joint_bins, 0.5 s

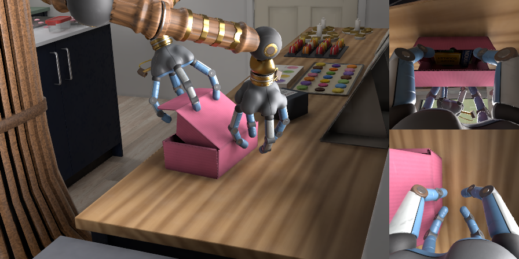R joints 14 76 -102 55 100 -70 89, 790 -1 872, -13 22 -97, 62 -75 -25, 54, tips 0 -37 179, 37 0 178, 0 36 178, -37 0 179. L joints 29 86 -116 124 44 -74 55, 591 19 945, 43 -5 -90, -54 79 -31, 128, tips 0 74 179, 74 0 179, 0 -73 178, -74 0 179. Torso joints 418. Base. Camera 1202 -1338 1411, -38 86 -34, 92 39 -5

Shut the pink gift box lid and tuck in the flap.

128 128 128 128 128 128 128 70 128 128 128 128 128 128 128 128 128 128 128 128 127 123 121 126 105 125 135 166 128 128 128 128 128 128 129 128 128 128 128 128 128 128 128 128
